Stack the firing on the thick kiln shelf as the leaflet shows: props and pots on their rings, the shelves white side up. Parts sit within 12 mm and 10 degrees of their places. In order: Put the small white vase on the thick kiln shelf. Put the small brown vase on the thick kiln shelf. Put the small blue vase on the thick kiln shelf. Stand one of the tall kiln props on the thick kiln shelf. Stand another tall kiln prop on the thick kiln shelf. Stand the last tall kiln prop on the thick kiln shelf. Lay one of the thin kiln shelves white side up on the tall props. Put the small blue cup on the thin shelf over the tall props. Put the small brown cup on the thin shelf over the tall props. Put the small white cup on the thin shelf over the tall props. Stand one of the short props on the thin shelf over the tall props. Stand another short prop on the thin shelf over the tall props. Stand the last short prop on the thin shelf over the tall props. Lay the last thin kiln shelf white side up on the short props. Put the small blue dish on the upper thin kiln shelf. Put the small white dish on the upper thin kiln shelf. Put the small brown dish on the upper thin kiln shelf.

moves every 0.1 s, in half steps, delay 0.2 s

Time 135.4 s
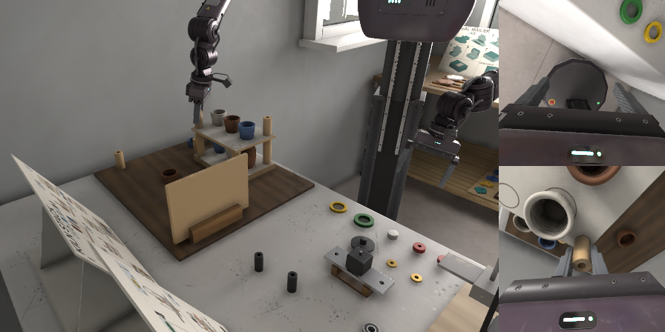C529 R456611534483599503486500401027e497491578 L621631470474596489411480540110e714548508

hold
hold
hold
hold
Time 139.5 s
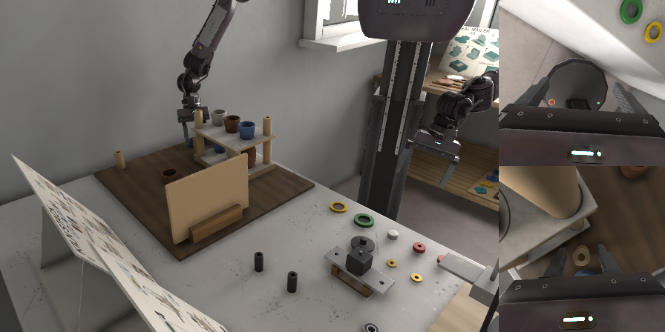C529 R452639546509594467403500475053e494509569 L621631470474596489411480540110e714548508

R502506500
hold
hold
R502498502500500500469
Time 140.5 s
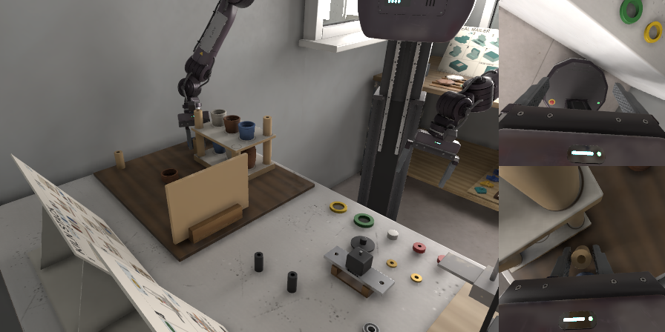C529 R452643546509594466403500475029e494513567 L621631470474596489411480540110e714548508

R500480502
R500462502500500502493
R502438498500500502504
R502416498
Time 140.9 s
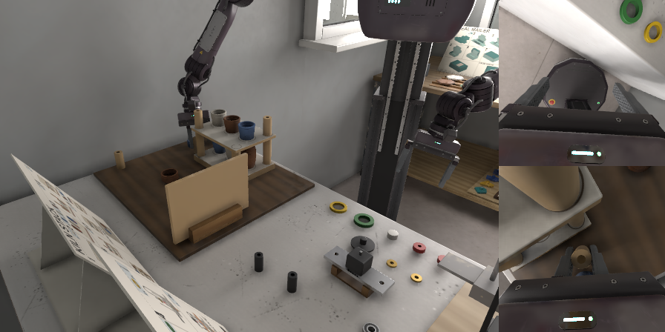C529 R452641547509594467403500475027e494511568 L621631470474596489411480540110e714548508

R502408500
R504414501
R504436501e517466534
R502460502e513486520
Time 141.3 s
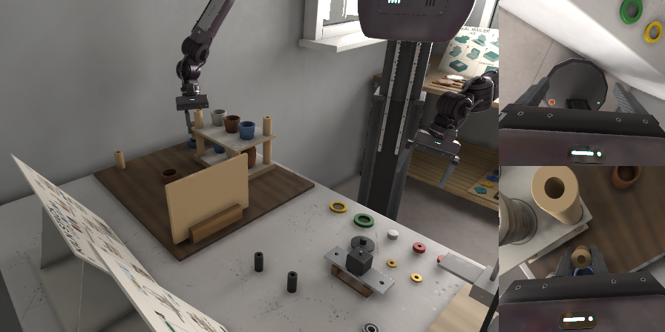C529 R451625546508594467403499475027e496497577 L621631470474596489411480540110e714548508

R502480500
R502494502500500498500
hold
hold
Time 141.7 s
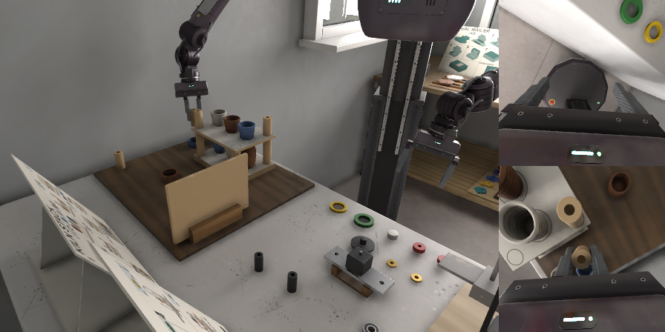C529 R452615547508594467403500475027e500492582 L621631470474596489411480540110e714548508

R513482504
R525464506500498502500
R538446512500494500500
R551432514500492500500
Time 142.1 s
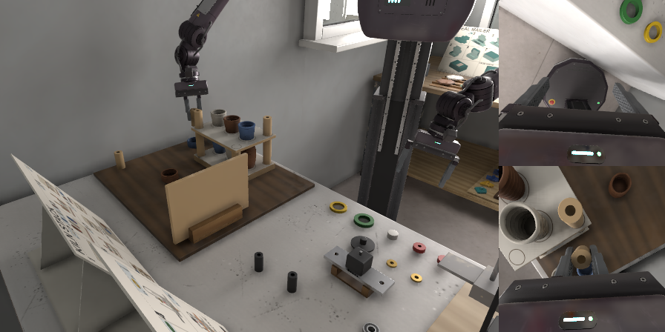C529 R452614547509594467403500475027e500491583 L621631470474596489411480540110e714548508

R555426514500492500500
R556430511498492498500
R556446511498492498500
R557468513500494498500
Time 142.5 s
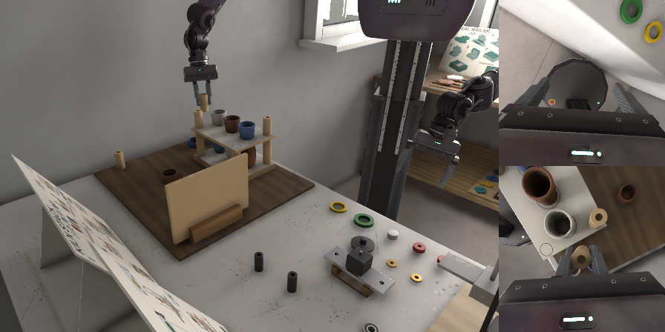C529 R462600549509594468404499471027e509480591 L621631470474596489411480540110e714548508

R557502513500492500500
R555532516500492500500
R544552511500494500500
R529560506500496500500
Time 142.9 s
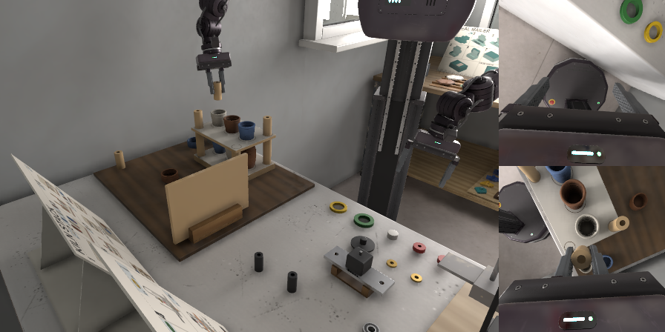C529 R475593552512594468406499465027e517472595 L621631470474596489411480540110e714548508

R516554501
R506542499
R504528499
R504516499
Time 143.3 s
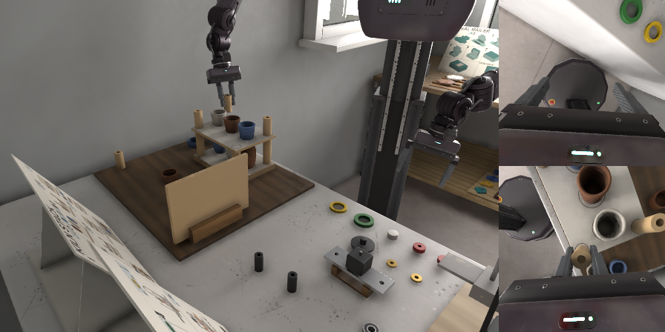C529 R481606554513594468408500462027e513477594 L621631470474596489411480540110e714548508

R504508499
R502502500500500500515
R502500502500500500512
hold
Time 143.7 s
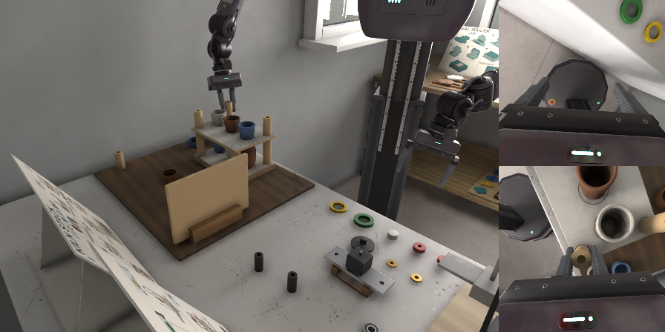C529 R482611553513594468407500462027e510479592 L621631470474596489411480540110e714548508

hold
hold
R502498500
hold
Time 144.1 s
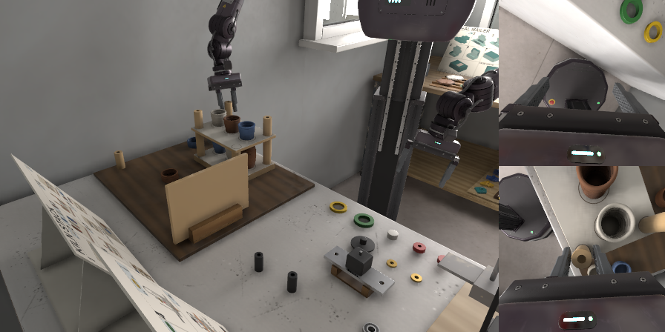C529 R482611554513594468407500462041e510479592 L621631470474596489411480540110e714548508

hold
hold
R502478500500500500514e516492514
R502456502e527478518
R498432500500502500500
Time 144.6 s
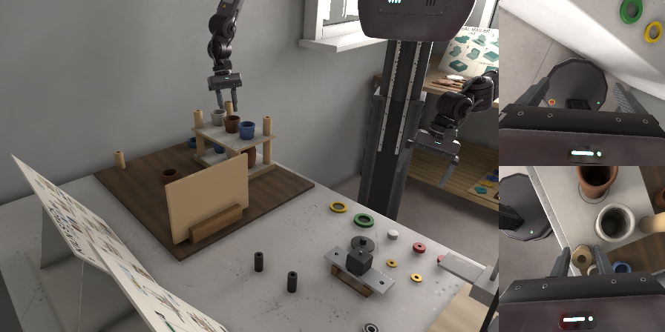C529 R482610554513594468407500462039e510479592 L621631470474596489411480540110e714548508

R491418495498506500500
R478426489498512500500
R465446483496520499500
R439472473493534497500
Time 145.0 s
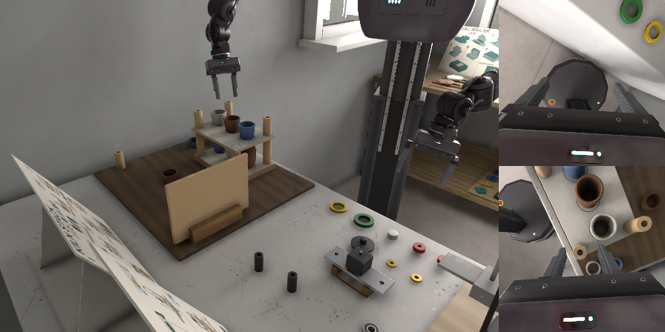C529 R480595553511594467406499465053e518472596 L621631470474596489411480540110e714548508

R416490465491546497500
R405498462490552498500
R401500461488554500500
R400504459488556504500
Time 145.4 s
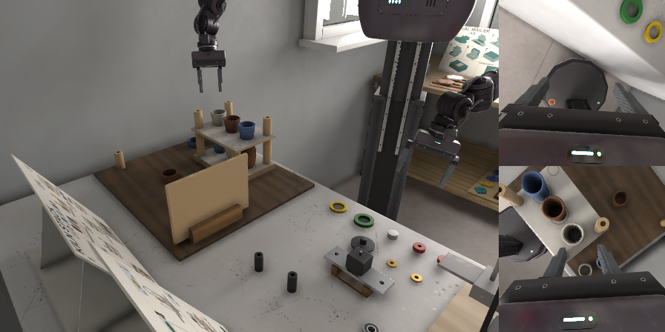C529 R465590547503592460400500494053e518474597 L621631470474596489411480540110e714548508

R401508461490558504500
R401508461491556505500
R399510461491556505500
R397510465491558507500
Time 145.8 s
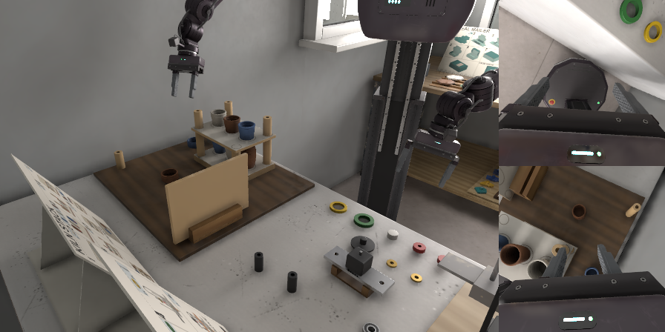C529 R442591539483588455407501536053e512484595 L621631470474596489411480540110e714548508

R398508467491556509500
R398508469493556509500
R398510469493556509500
R400512469496556511500
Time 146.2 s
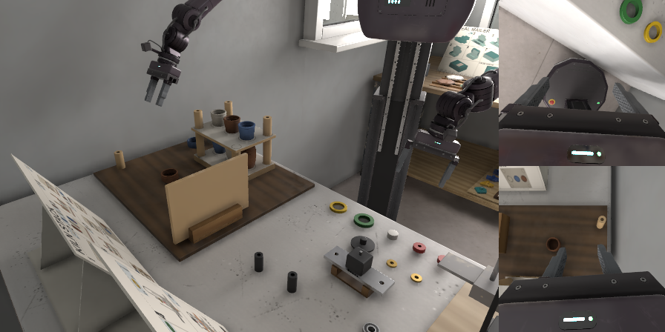C529 R418594531461584462431501572053e504493588 L621631470474596489411480540110e714548508

R402512469496556511500
R415512475498550510500
R432510482500540510500
R456504489499528508500
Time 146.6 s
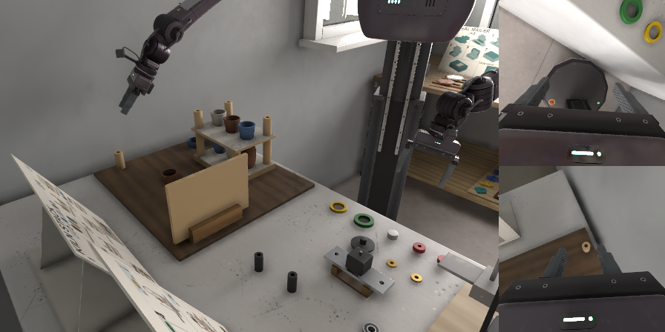C529 R396597524443579479467501594053e494500571 L621631470474596489411480540110e714548508

R473500494501518504500
R490498500
R500498500
R502498502500500502500
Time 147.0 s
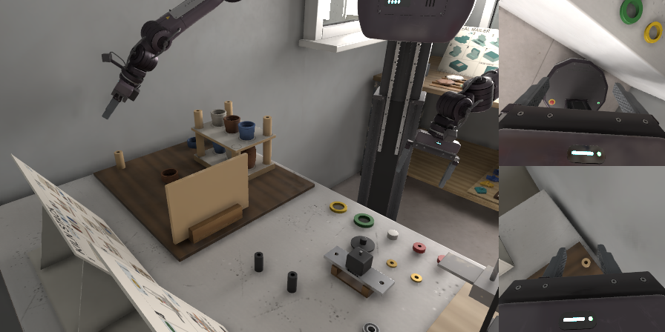C529 R386598521437577490485500599053e490506557 L621631470474596489411480540110e715548508

hold
hold
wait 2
R504496501
hold
